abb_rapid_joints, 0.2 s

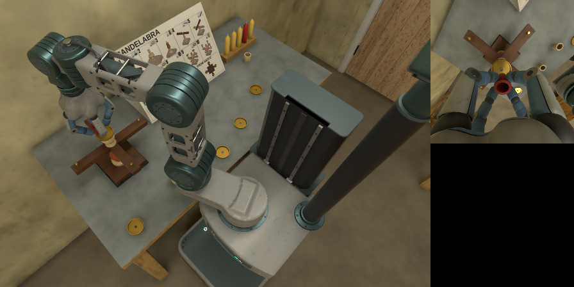R joints 69 -3 -6 103 3 83 -155, 234 -427 259, -1 0 -100, 8 100 0, 28, tips 0 -23 158, 24 0 158, 0 25 158, -24 0 157. Torso joints 595. Base. Camera 330 137 938, -37 -36 -86, -71 71 1
MoveAbsJ [69.0,-2.9,-6.1,103.3,3.3,83.2,-154.7], vmax, fine, tool0;
g_MoveTo 28.3;
Set_thumb [0.0,-22.6,157.6];
Set_index [23.9,0.0,157.5];
Set_middle [0.0,24.7,158.0];
Set_ring [-23.6,0.0,157.0];
Set_torso [594.8];
Set_base [0.0,0.0,0.0];

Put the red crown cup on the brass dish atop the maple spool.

MoveAbsJ [69.0,-1.6,-6.1,103.4,-1.7,82.6,-151.3], vmax, fine, tool0;
g_MoveTo 13.8;
Set_thumb [0.0,-2.6,148.0];
Set_index [-5.6,1.0,141.0];
Set_middle [1.0,-8.3,139.0];
Set_ring [4.0,1.0,141.5];
Set_base [0.1,0.0,0.0];
